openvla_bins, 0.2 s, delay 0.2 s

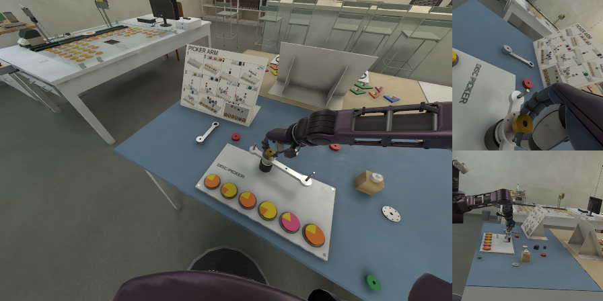R 152 5 515, 1 64 77, -53 -65 54, 21, tips 11 22 104, 20 57 105, 5 56 105, -8 34 48, -18 34 43. Base. Camera 511, 0 -63 -78

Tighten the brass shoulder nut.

128 128 128 129 181 193 21 128 128 128 128 128 128 128 128 128 128 128 128 128 128 128 128 128 128
